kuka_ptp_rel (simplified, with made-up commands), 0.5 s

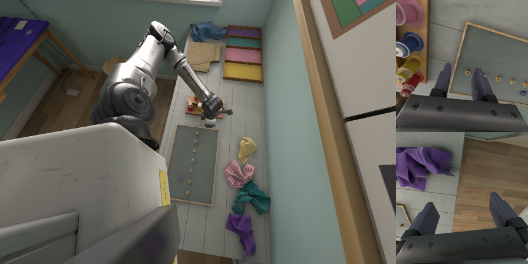R joints 16 69 -52 131 -129 79 -123, 293 -321 149, 0 0 -100, 0 -100 0, 94. L joints 38 75 -82 124 53 -64 42, 300 365 121, 0 0 -100, -26 -97 0, 39. Torso joints 552. Head 79 69. Camera 171 55 815, 7 35 -93, 98 -20 0

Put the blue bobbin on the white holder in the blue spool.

R: PTP_REL {A1 0.05, A2 0.00, A3 0.03, A4 0.02, A5 0.05, A6 0.05, A7 0.00}
L: PTP_REL {A1 -5.60, A2 -8.82, A3 -6.38, A4 12.31, A5 -17.07, A6 -10.43, A7 20.77}
